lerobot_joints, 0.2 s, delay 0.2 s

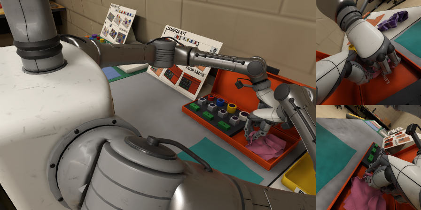R joints 57 39 -49 94 91 -72 -39, 643 -77 44, 0 0 -100, -7 100 0, 0, tips 19 55 131, 28 64 136, 2 52 132, -11 46 60. L joints 76 24 -67 69 98 -58 -35, 718 -64 53, 0 0 -100, -6 100 0, 0, tips 18 -48 133, 29 -59 137, 5 -38 127, -11 -47 60. Torso joints 623. Base. Camera 32 -382 585, 45 70 -56, 84 -54 0
{"right_j1.pos": 56.7, "right_j2.pos": 39.4, "right_j3.pos": -48.7, "right_j4.pos": 93.8, "right_j5.pos": 91.2, "right_j6.pos": -72.0, "right_j7.pos": -39.4, "right_grip.pos": 0, "right_thumb_x.pos": 19.5, "right_thumb_y.pos": 54.6, "right_thumb_z.pos": 130.7, "right_index_x.pos": 27.6, "right_index_y.pos": 63.7, "right_index_z.pos": 136.4, "right_middle_x.pos": 2.5, "right_middle_y.pos": 52.4, "right_middle_z.pos": 131.6, "right_ring_x.pos": -10.7, "right_ring_y.pos": 46.4, "right_ring_z.pos": 60.1, "left_j1.pos": 75.9, "left_j2.pos": 23.9, "left_j3.pos": -66.9, "left_j4.pos": 68.6, "left_j5.pos": 97.7, "left_j6.pos": -57.5, "left_j7.pos": -34.9, "left_grip.pos": 0, "left_thumb_x.pos": 18.3, "left_thumb_y.pos": -48.3, "left_thumb_z.pos": 133.0, "left_index_x.pos": 28.7, "left_index_y.pos": -58.6, "left_index_z.pos": 137.0, "left_middle_x.pos": 4.9, "left_middle_y.pos": -38.5, "left_middle_z.pos": 127.2, "left_ring_x.pos": -10.7, "left_ring_y.pos": -46.9, "left_ring_z.pos": 60.2, "t1.pos": 622.6, "forward.pos": 0.0, "left.pos": 0.0, "turn_left.pos": 0.0}

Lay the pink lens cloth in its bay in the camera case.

{"right_j1.pos": 56.4, "right_j2.pos": 38.4, "right_j3.pos": -49.3, "right_j4.pos": 93.5, "right_j5.pos": 90.1, "right_j6.pos": -71.2, "right_j7.pos": -39.1, "right_grip.pos": 0, "right_thumb_x.pos": 22.3, "right_thumb_y.pos": 80.7, "right_thumb_z.pos": 114.0, "right_index_x.pos": 21.3, "right_index_y.pos": 40.2, "right_index_z.pos": 126.1, "right_middle_x.pos": 5.3, "right_middle_y.pos": 43.9, "right_middle_z.pos": 125.6, "right_ring_x.pos": -10.6, "right_ring_y.pos": 45.6, "right_ring_z.pos": 60.7, "left_j1.pos": 74.2, "left_j2.pos": 24.5, "left_j3.pos": -66.9, "left_j4.pos": 68.6, "left_j5.pos": 97.3, "left_j6.pos": -57.1, "left_j7.pos": -36.4, "left_grip.pos": 0, "left_thumb_x.pos": 22.1, "left_thumb_y.pos": -82.5, "left_thumb_z.pos": 113.2, "left_index_x.pos": 18.7, "left_index_y.pos": -32.4, "left_index_z.pos": 125.1, "left_middle_x.pos": 4.8, "left_middle_y.pos": -35.9, "left_middle_z.pos": 125.1, "left_ring_x.pos": -10.7, "left_ring_y.pos": -46.9, "left_ring_z.pos": 60.2, "t1.pos": 622.6, "forward.pos": 0.0, "left.pos": -0.2, "turn_left.pos": 0.0}
